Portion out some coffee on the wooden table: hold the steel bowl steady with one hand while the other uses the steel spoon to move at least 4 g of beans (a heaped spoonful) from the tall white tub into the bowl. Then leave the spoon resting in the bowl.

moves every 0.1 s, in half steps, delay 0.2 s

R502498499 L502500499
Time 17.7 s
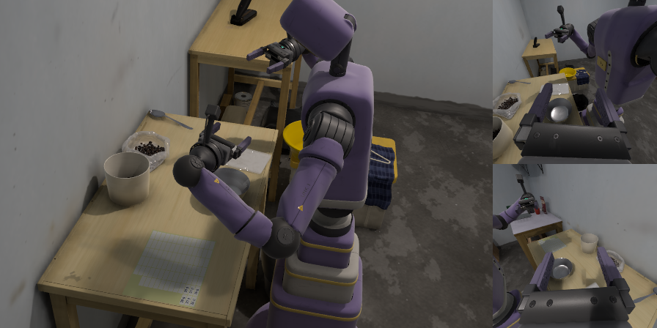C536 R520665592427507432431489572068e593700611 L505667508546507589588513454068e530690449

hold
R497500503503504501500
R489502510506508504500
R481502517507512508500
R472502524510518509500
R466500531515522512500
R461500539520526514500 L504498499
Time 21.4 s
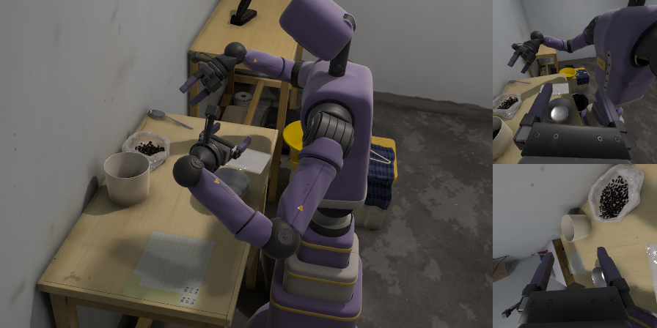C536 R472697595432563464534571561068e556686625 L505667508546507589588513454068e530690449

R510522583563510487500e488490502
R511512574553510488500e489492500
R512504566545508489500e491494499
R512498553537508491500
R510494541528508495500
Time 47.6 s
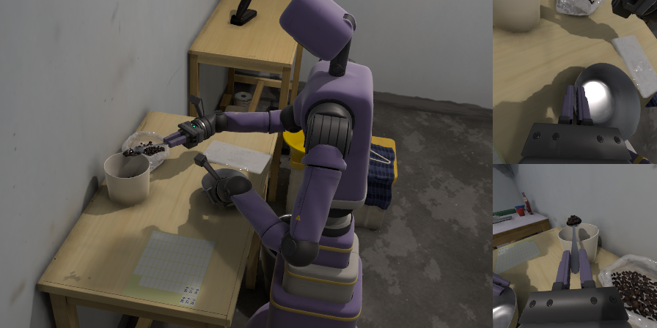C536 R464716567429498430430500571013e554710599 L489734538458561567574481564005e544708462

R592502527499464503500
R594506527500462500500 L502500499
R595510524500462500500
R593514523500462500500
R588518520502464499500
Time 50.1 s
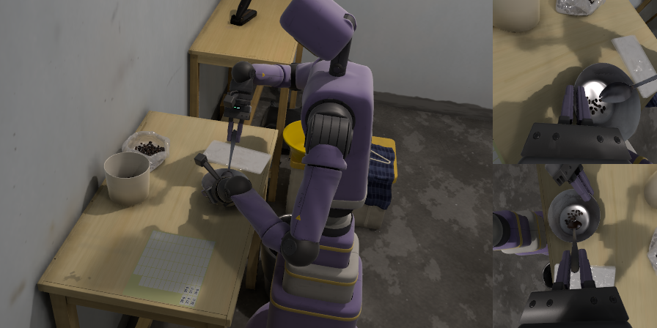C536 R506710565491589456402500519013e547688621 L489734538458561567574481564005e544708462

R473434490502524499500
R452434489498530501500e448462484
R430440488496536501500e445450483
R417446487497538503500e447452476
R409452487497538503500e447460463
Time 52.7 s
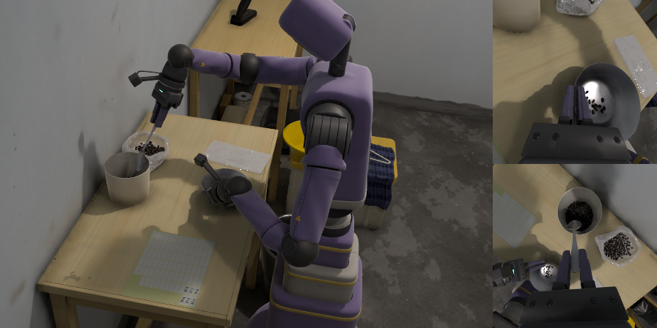C536 R454698553469592477441500581013e515671593 L489734538458561567574480564005e544709462

R495554493
R497542497499500504500
R500532500493498511500
R501524502488494515500
R498518505487492517500
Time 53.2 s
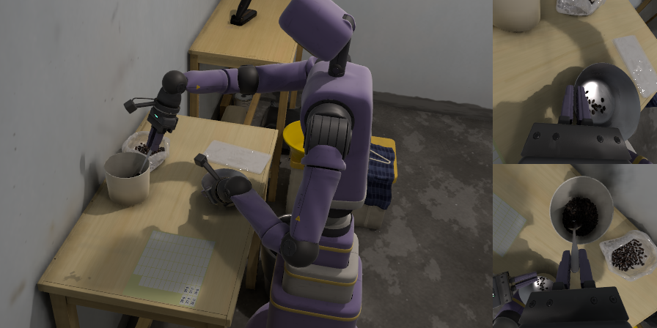C536 R452713551467591476441500580013e516678591 L489734538458561567574480564005e544709462

R496516508486492520500
R493516509484492520500
R488518508483492519500
R486516507486494515500
R488512508489494512500
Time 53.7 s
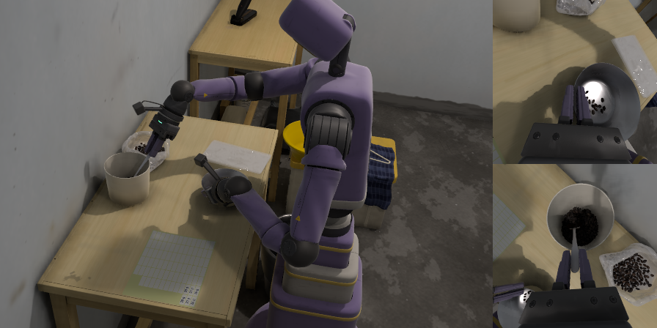C536 R449718553454579460435500576013e522685597 L489734538458561567574481564005e544709462

R496504506489496512500
R501498504491500511500
R508494504489500512500
R510494505486500515500
R511492507484500516500
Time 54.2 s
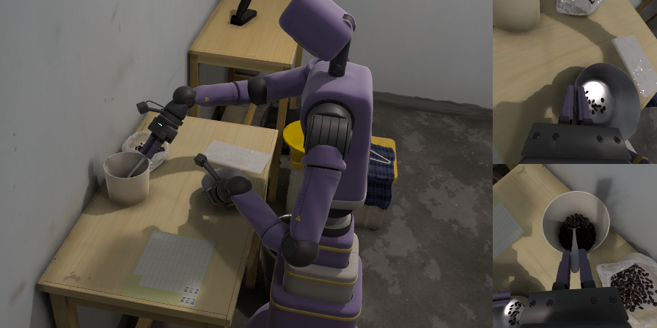C536 R448719555447569452433500574013e525689599 L489734538458561567574480564005e544709462

R511494509484500516500
R513494508484500516500
R513496508486500515500
R512496511486500515500
R514498510484500516500
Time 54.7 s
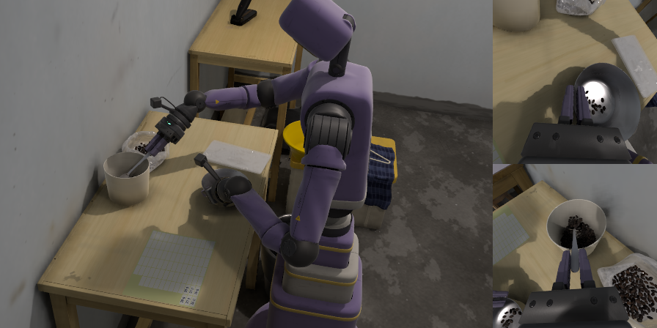C536 R450718557437553443433500574013e533694604 L489734538458561567574481564005e544709462

R514498510484500516500
R514500510485500518500
R514502510487498517500
R514502510486500515500
R510502509484500516500
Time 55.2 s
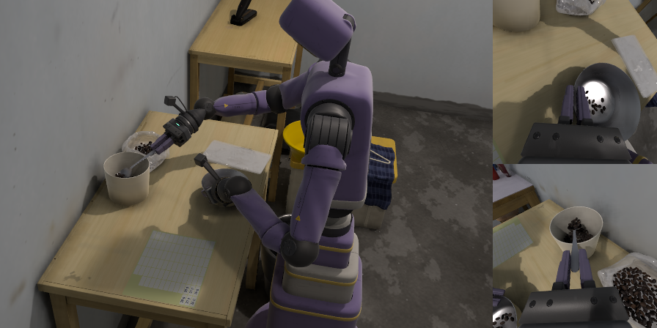C536 R453718560430533436432499574013e541700606 L489734538458561567574481564005e544709462

R507504508483500519500
R507504508483500519500
R507504508483500519500
R507502508484500520500
R506498506484500520500
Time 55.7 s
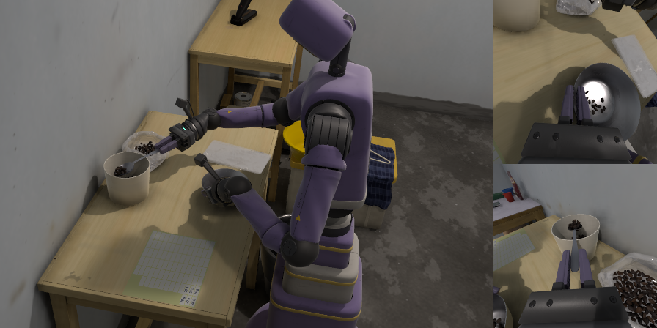C536 R455720563427511433432500574013e546707599 L489734538458561567574481564005e544709462

R509490507485500518500
R513482508486500515500
R514478510489500512500
R511478509493500509500
R508486504
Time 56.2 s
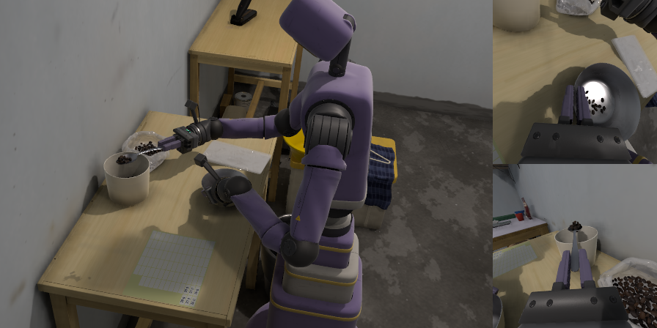C536 R457717565427490433433500574013e548711593 L489734538458561567574481564005e544709462

R504494501
hold
hold
hold
hold
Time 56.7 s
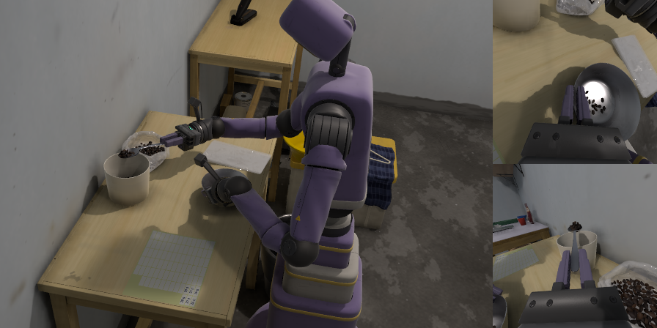C536 R458715566427488433432500574013e548711593 L489734538458561567574481564005e544709462

R502496499
hold
R502496499
hold
hold
R509500501499500503500
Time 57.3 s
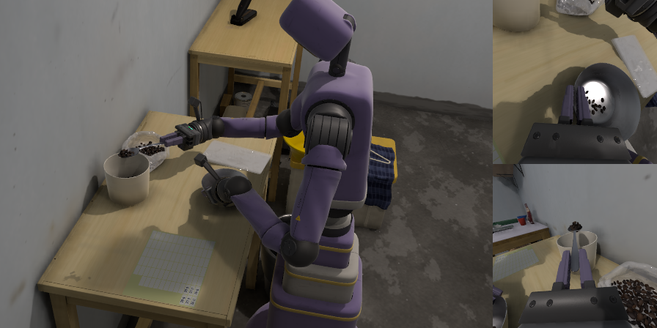C536 R458715566427488433432500574013e548711593 L489734538458561567574481564005e544709462

R520500502495498504500
R538500506496492506500
R557502512496484506500
R573502521495476504500
R586500527498470501500
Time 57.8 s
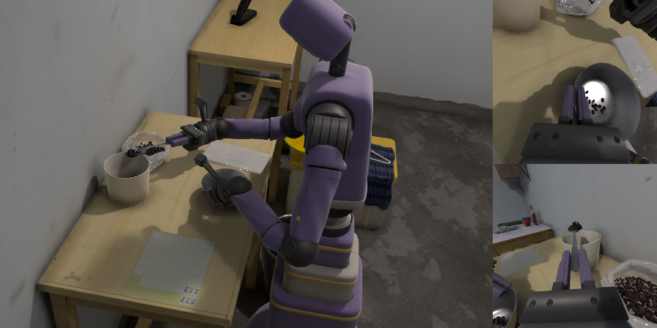C536 R466716567431484429428500570013e553712595 L489734538458561567574481564005e544709462

R592502527500466500500
R592504527499462503500
R591508525499462503500
R590512522500462500500
R585510519506466498500
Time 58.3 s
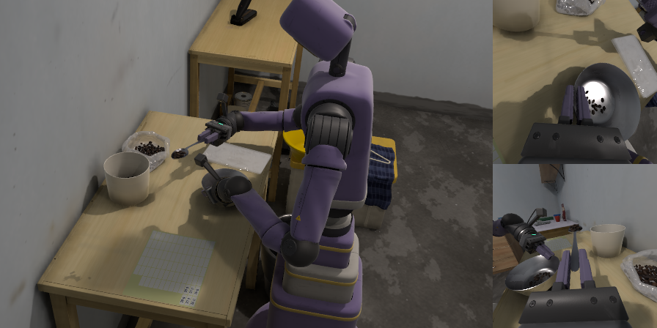C536 R489717575457483412410500544013e563710605 L489734538458561567574481564005e544709462

R574506517511470496500
R559502511520476495500
R542500505527482493500
R525502498533490493500
R514504493535496492500
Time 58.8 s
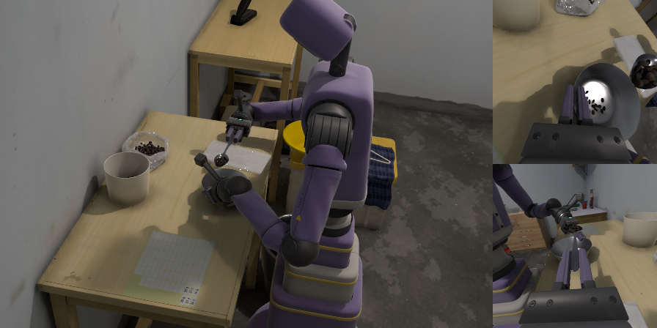C536 R507719579479498402402500521013e570704613 L489734538458561567574481564005e544709462

R507504489535498492500
R502504487536498494500
R499500484534500495500
R498494482536500494500
R497486480536500494500
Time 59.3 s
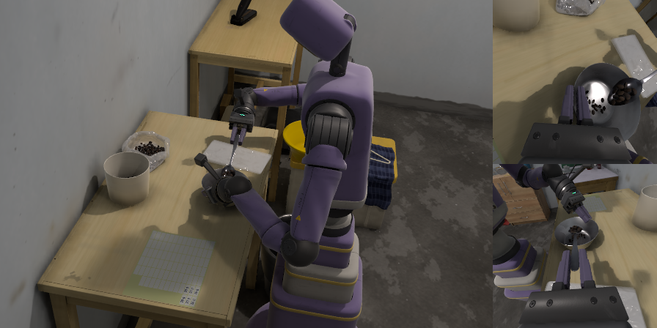C536 R508720576482533407402500519013e572697620 L489734538458561567574481564005e544709462

R498480477536500494500
R498476475536500494500
R498474475533500493500
R498474475533500493500
R498474475536500494500
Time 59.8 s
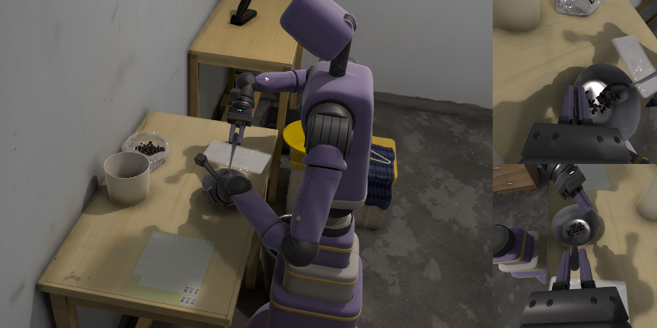C536 R507715570486564424402500518013e566690625 L489734538458561567574481564005e544709462

R498476477534500495500
R497478480528500495500
R500488487516500497500
R501500496502500499500
R504514505486500503500
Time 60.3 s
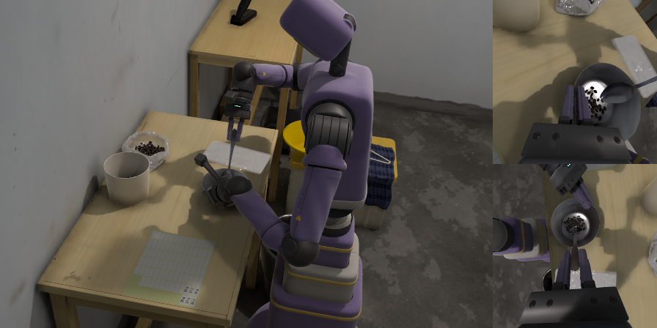C536 R506710564489583445402500518013e553689623 L489734538458561567574480564005e544709462

R506524511472500505500
R505530515466500505500
R506532517464500506500
R505532520465502508500
R505532520467502507500e533526484
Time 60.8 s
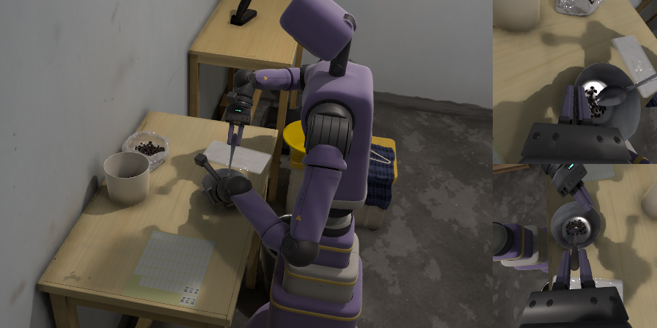C536 R507717568487566426402500518013e565690624 L489734538458561567574481564005e544709462

R506530517468500507500
R505528513472500505500
R505526507482500504500
R503522503491500503500
R503514501
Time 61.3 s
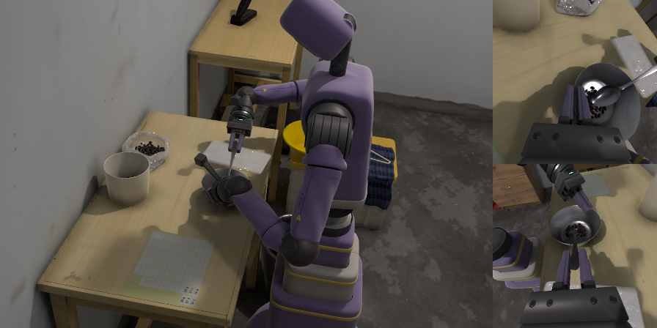C536 R507725572483542411402500519013e571697620 L489734538458561567574481564005e544708462

R502508499
hold
hold
hold
hold
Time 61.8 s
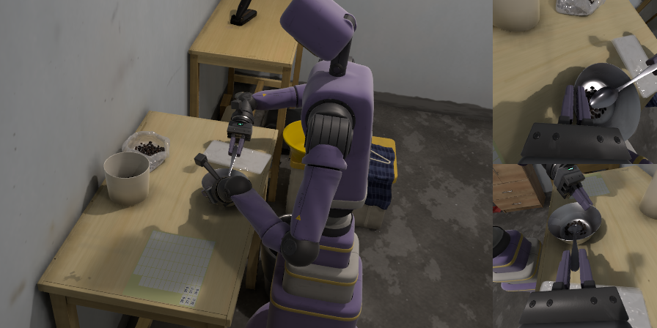C536 R507728572483540410402500519013e571698619 L489734538458561567574481564005e544708462

R501500497
hold
hold
hold
hold
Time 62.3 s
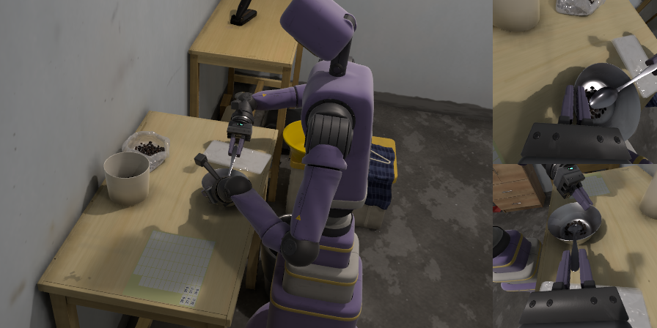C536 R507728572483540410402500519013e571698619 L489734538458561567574481564005e544708462

hold
hold
hold
hold
hold
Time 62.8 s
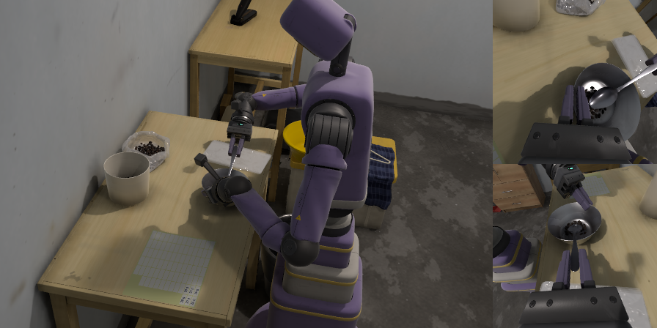C536 R507728572483540410402500519013e571698619 L489734538458561567574481564005e544708462

hold
hold
hold
hold
hold
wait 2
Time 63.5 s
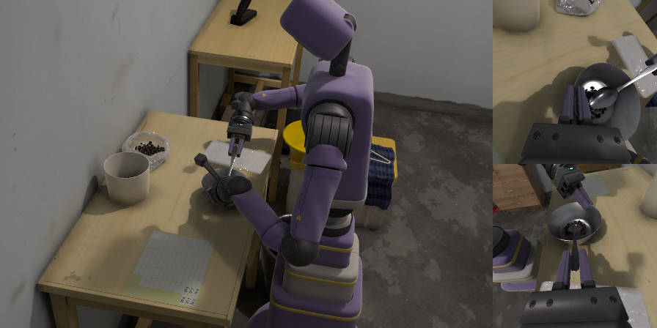C536 R507728572483540410402500519013e571698619 L489734538458561567574481564005e544708462

hold
hold
hold
hold
hold
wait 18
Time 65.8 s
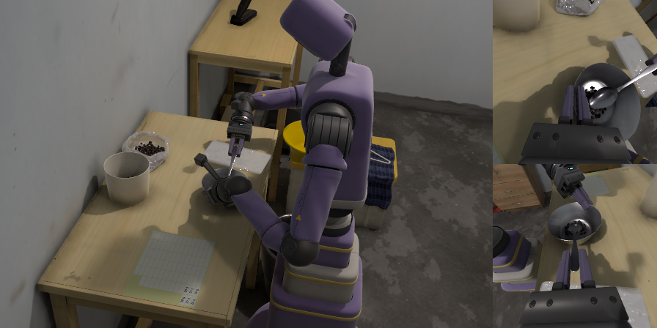C536 R507728572483540410402500519013e571698619 L489734538458561567574481564005e544708462

hold
hold
hold
hold
hold
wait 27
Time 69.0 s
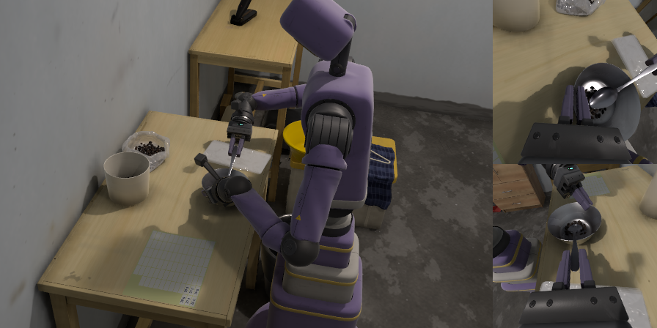C536 R507728572483541410402500519013e571698619 L489734538458561567574481564005e544708462

R502500499500500500519
hold
hold
R501498497
hold
hold
